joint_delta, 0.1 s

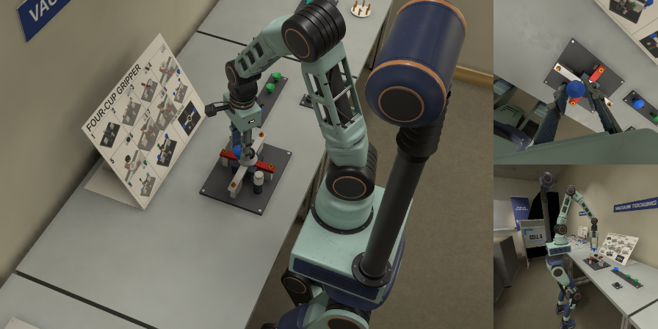R joints -11 16 -35 133 16 34 91, 345 -129 151, 0 -1 -100, 79 -61 1, 38. Torso joints 387. Base. Camera -70 937 1424, 23 -61 -76, -92 -39 4

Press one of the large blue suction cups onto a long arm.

R455499523537513467541488 B500500500
